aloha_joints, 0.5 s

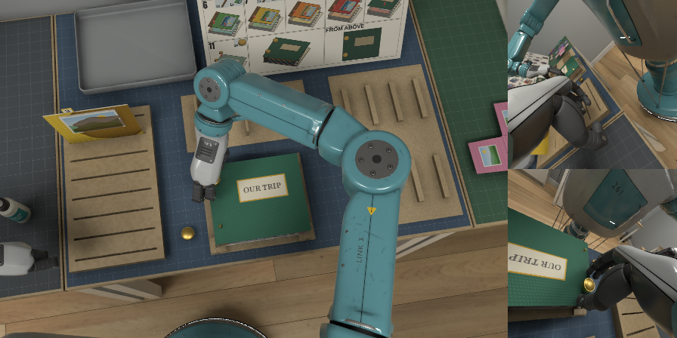R joints 103 25 -100 78 129 -88 -102, 473 -106 57, -1 0 -100, -87 49 1, 43, tips 15 18 124, 24 75 126, 6 76 125. L joints 112 82 -103 135 114 -58 -44, 345 227 94, 0 0 -100, -1 100 0, 23, tips 16 -20 106, 17 -73 107, 6 -44 74. Torso joints 206. Base. Camera 199 -143 979, 29 -4 -95, -14 -99 0
[1.959, 1.431, -1.794, 2.355, 1.981, -1.015, -0.775, 0.24, 0.016, -0.020, 0.106, 0.017, -0.073, 0.107, 0.006, -0.044, 0.074, 1.798, 0.440, -1.747, 1.360, 2.258, -1.530, -1.787, 0.45, 0.015, 0.018, 0.124, 0.024, 0.075, 0.126, 0.006, 0.076, 0.125, 0.206, 0.000, 0.000, 0.000]

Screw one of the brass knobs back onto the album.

[1.959, 1.431, -1.794, 2.355, 1.981, -1.015, -0.775, 0.24, 0.016, -0.020, 0.107, 0.016, -0.073, 0.107, 0.007, -0.044, 0.073, 1.802, 0.438, -1.745, 1.362, 2.248, -1.523, -1.788, 0.45, 0.015, 0.018, 0.124, 0.024, 0.075, 0.126, 0.006, 0.076, 0.125, 0.206, 0.000, 0.000, 0.000]
